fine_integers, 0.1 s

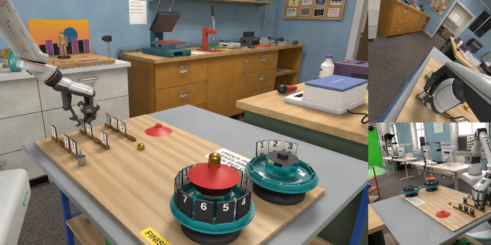R 302 652 69, 7 3 -100, 91 41 8, 15, tips 21 48 177, 34 85 178, 9 85 178, -14 57 94, -30 56 84. Base. Camera 335 -515 465, 29 89 -34, 95 -31 2
30209,65204,6949,16762,26030,965,1542,2093,4822,17654,3375,8497,17811,909,8492,17788,-1389,5726,9380,-3032,5554,8427,0,0,0

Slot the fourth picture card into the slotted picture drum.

30198,65210,6951,16762,26029,967,516,2093,5311,17652,3377,7910,17815,909,8007,17787,-1397,5744,9333,-3039,5607,8369,-16,6,-1
